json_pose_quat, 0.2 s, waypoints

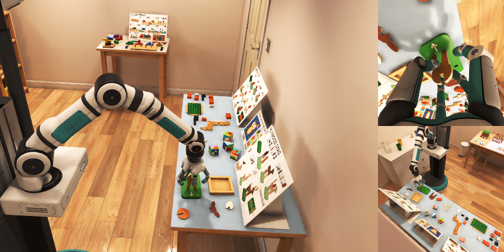R 622 240 86, -1 22 -98, -19 96 22, 39, tips 0 -18 147, 49 -16 147, 17 25 147, -20 27 149, -49 -16 147. Base. Camera 583 -864 1048, 1 85 -52, 100 2 5
{"arm": {"position": [0.622, 0.240, 0.086], "rotation": [0.007, -0.094, 0.989, 0.110], "gripper": 0.039, "thumb": [0.000, -0.018, 0.147], "index": [0.049, -0.016, 0.147], "middle": [0.017, 0.025, 0.147], "ring": [-0.020, 0.027, 0.149], "little": [-0.049, -0.016, 0.147]}, "base": [0.000, 0.000, 0.000]}

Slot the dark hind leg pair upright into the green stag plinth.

{"arm": {"position": [0.623, 0.241, 0.108], "gripper": 0.037, "thumb": [0.000, -0.019, 0.146], "middle": [0.017, 0.024, 0.147], "ring": [-0.018, 0.025, 0.147]}}
